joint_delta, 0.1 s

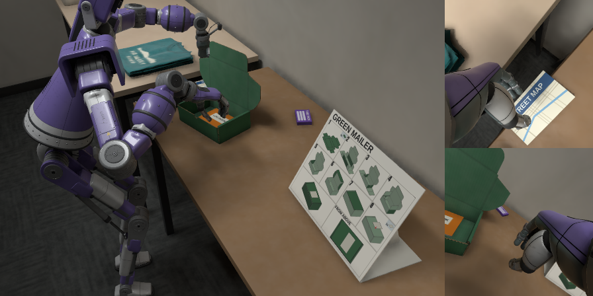R joints 34 59 -1 144 46 -77 33, 431 -221 973, 21 5 -98, 95 25 21, 28, tips 15 26 125, 21 68 125, 4 68 125, -12 68 122. L joints 89 68 -72 74 87 -76 93, 501 423 832, 0 -67 -75, -3 -75 66, 45, tips 15 -17 125, 21 -76 125, 4 -77 125, -12 -77 122. Torso joints 410. Base. Camera 274 -1629 1818, 10 82 -57, 98 -17 -7

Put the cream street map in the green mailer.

R500500500500500500500501m500501500r500500500 L491504500519486503616499t500500500i500500500m500501500r500500500
